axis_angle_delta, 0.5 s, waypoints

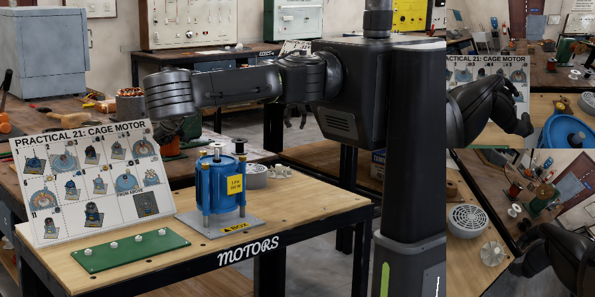R 610 -263 948, 0 0 -100, 94 34 0, 35, tips 13 15 104, 20 63 105, 5 63 105, -8 34 56, -18 33 50. L 474 286 1007, 22 -61 -76, -94 -34 0, 22, tips 14 -15 91, 13 -64 91, 5 -37 62, -9 -33 55, -18 -33 50. Base. Camera -845 1056 1412, 79 -55 -27, -57 -82 -1

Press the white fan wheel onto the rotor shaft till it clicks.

right position: 5.2 2.3 -9.8; gripper: 4.1; thumb: 0.0 -0.3 0.0; index: 0.0 0.3 0.0; middle: 0.0 0.3 0.0; ring: 0.0 0.0 0.0; little: 0.0 0.0 -0.1
left position: 0.0 0.0 -0.1; gripper: 2.2; thumb: 0.0 0.0 0.0; index: 0.0 0.0 0.0; middle: 0.0 0.0 -0.1; ring: 0.0 0.0 0.0; little: 0.1 0.0 -0.1
base: 0.0 0.0 0.0
